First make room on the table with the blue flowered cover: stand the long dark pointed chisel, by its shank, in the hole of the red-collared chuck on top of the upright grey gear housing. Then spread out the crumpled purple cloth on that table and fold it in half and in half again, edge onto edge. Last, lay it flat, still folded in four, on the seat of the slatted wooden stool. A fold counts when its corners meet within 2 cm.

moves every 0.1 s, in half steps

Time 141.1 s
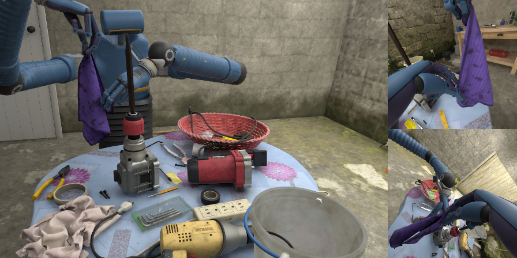C522 R425525460520598505595480522000t515533644i523546643m506545643r491536558e330560511 L438567464441581497515514598031t515482644i523435642m506435642r491468570e550557581

hold
hold
hold
hold
hold
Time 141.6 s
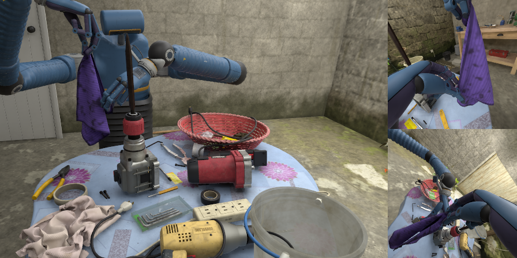C522 R425525460520598505595480522000t515533644i523546643m506545643r491536558e330560511 L438567464441581497515514598031t515482644i523435642m506435642r491468570e550557581

hold
hold
hold
hold
hold
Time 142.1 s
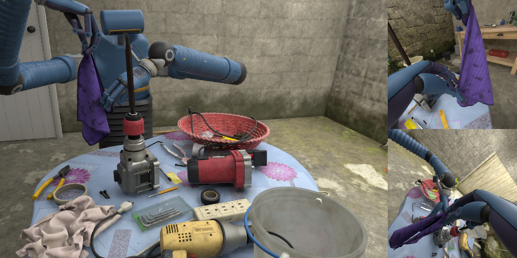C522 R425525460520598505595480522000t515533644i523546643m506545643r491536558e330560511 L438567464441581497515514598031t515482644i523435642m506435642r491468570e550557581

hold
hold
hold
hold
hold
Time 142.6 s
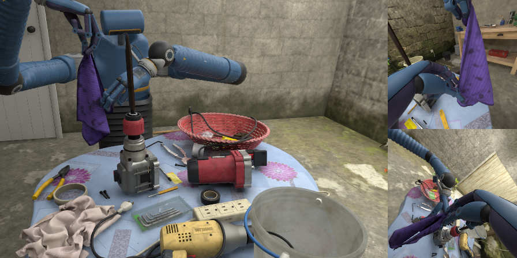C522 R425525460520598505595480522000t515533644i523546643m506545643r491536558e330560511 L438567464441581497515514598031t515482644i523435642m506435642r491468570e550557581

hold
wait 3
Lt500499500
Lt500496500i500504500m500504500
Lt500495500i500505500
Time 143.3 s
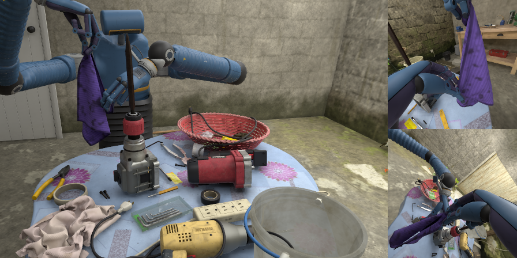C522 R425525460520598505595480522000t515533644i523546643m506545643r491536558e330560511 L438567464441581497515514598030t515481644i523435642m506436642r491468570e550557581

Lt500495500i500505500m500504500
Lt500495500i500505500m500504500
Lt500495500i500505500m500504500
Lt500495500i500505500m500504500
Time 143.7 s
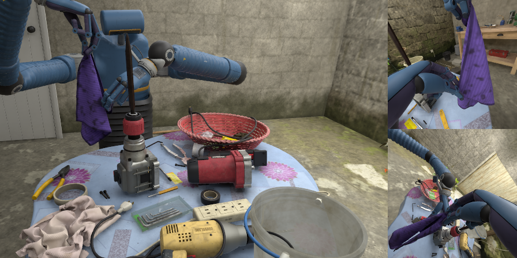C522 R425525460520598505595480522000t515533644i523546643m506545643r491536558e330560511 L438567464441581497515514598017t515475644i523443642m506442642r491468570e550557581

Lt500496499i500505500m500504500
Lt500496499i500505500m500504500
Lt500495499i500505500m500504500
Lt500495499i500505500m500504500
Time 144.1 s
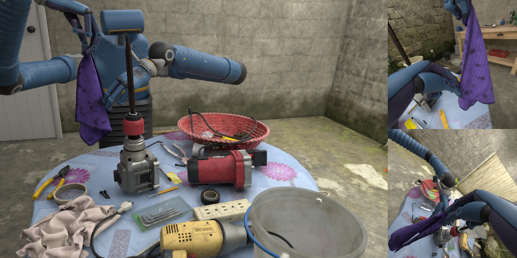C522 R425525460520598505595480522000t515533644i523546643m506545643r491536558e330560511 L438567464441581497515514598003t515467644i523450642m506447642r491468570e550557581

Lt500495499i500505500m500504500
Lt500495499i500506499m500505500
Lt500495499i500508499m500505500
Lt500501500i499503498m500505500
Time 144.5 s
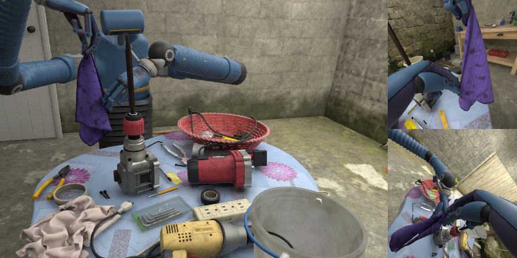C522 R425525460520598505595480522000t515533644i523546643m506545643r491536558e330560511 L438567464441581497515514598000t515463643i526452644m506453642r491468570e550557581

Lt500501500i498502498m500505500
Lt500498500i498506498m500501499
Lt501489499i498510497m500503497r500500498
Lt502481497i496512495m500506495r500500496
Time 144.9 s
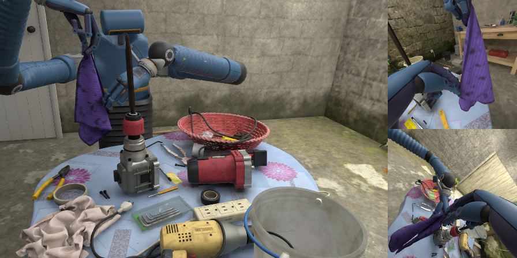C522 R425525460520598505595480522000t515533644i523546643m506545643r491536558e330560511 L438567464441581497515514598000t514465643i525454643m506455642r491468570e550557581

Lt502476496i495512494m499508495
Li495512494r500499496
Lr500499496
Li496513494
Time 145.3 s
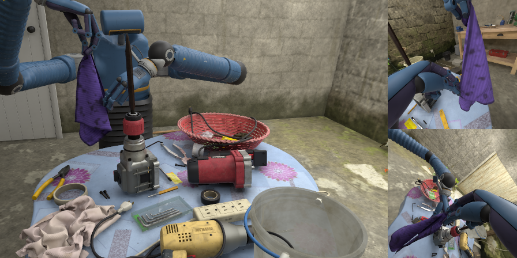C522 R425525460520598505595480522000t515533644i523546643m506545643r491536558e330560511 L438567464441581497515514598000t513462643i524455643m505455641r491467564e550557581

Lm500509496r500499497
Lr500499497
Lt503478496r500499497
Lr500499497
